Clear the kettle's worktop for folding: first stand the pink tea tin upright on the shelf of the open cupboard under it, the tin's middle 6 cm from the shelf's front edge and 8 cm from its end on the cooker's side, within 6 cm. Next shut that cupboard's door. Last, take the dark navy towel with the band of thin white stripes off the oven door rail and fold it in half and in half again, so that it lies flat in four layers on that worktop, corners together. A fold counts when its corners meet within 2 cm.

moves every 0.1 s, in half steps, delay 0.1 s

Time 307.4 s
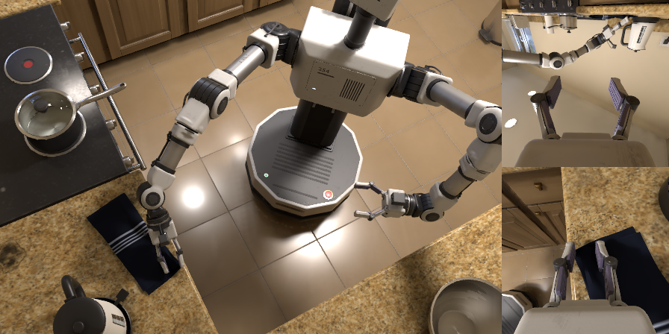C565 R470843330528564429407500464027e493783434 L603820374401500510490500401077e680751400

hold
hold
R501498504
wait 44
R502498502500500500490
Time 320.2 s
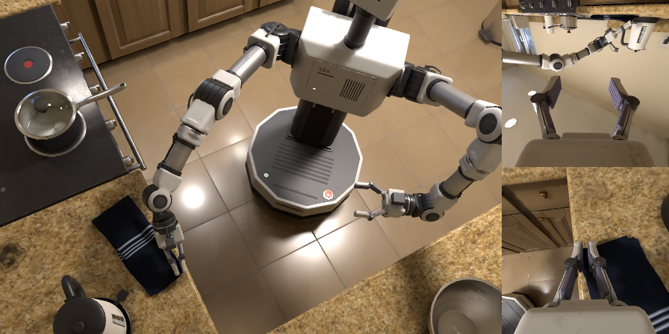C565 R475839327528564428407500464008e496782433 L603820374401500510490500401077e680751400

R498518502
R496514501
R495510503
R494502501
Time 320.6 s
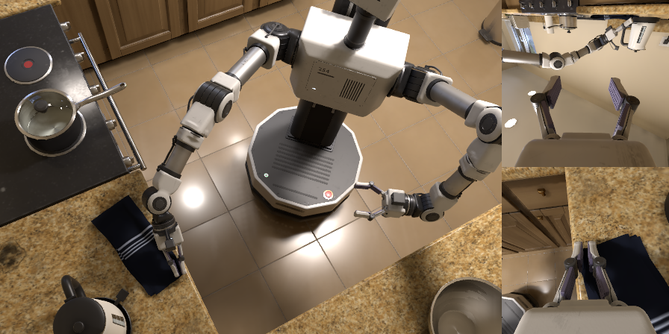C565 R474842326528564428407500464008e496784432 L603820374401500510490500401077e680751400

R496498501
hold
hold
hold
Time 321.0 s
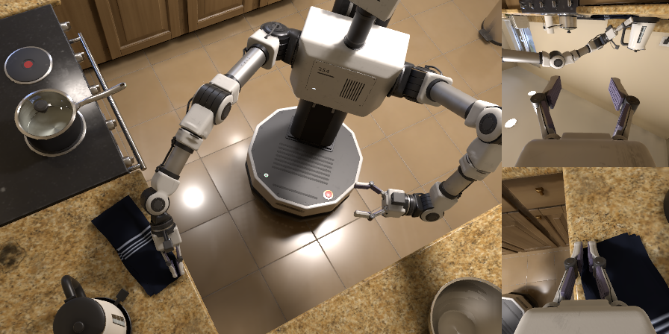C565 R473843326528564428407500464008e496786432 L603820374401500510490500401077e680751400

hold
hold
R503498505
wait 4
R500500502500500500505
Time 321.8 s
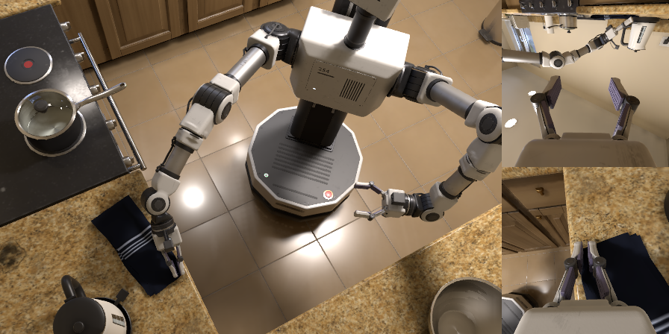C565 R474843326528564428407500464008e496786432 L603820374401500510490500401077e680751400

R498502502
R496502501500500500506
R494498501
R494498501500500500506
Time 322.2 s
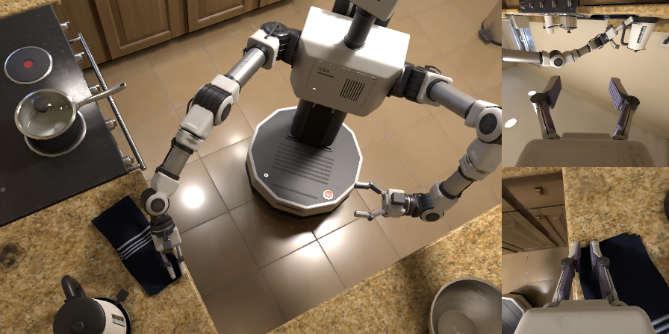C565 R473843326528564428407500464019e495787431 L603820374401500510490500401077e680751400

R496498501
R496498501500500500507
hold
R499498504
